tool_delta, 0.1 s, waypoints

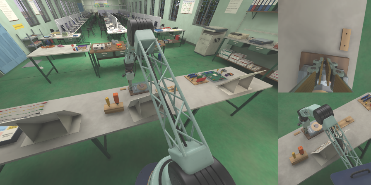R -109 757 903, 0 100 0, -29 0 96, 8. Camera 810, 0 68 73, 100 0 0

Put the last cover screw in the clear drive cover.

R500500505500500499492
